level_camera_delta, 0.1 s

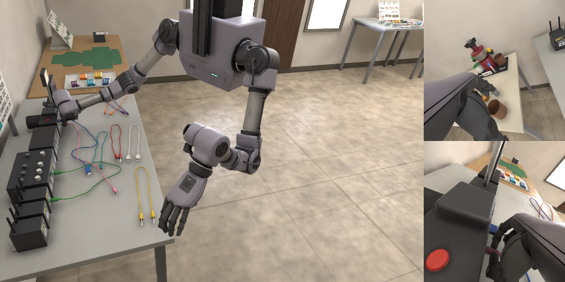R -720 865 1319, -16 98 -12, -11 10 99, 1, tips 16 34 108, 22 54 110, 5 45 63, -12 44 55, -28 40 50. L -50 635 549, 0 100 0, 66 0 75, 96, tips 15 12 123, 26 -106 124, 5 -106 125, -16 -106 122, -40 -102 103. Base. Camera 897, 4 57 82, 100 -6 0

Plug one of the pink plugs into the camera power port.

R497500499500500500499t502508497i500493496m500500499r500500500l500501500 L500500500t500500500i500500500m500500500l500500500 B500500500
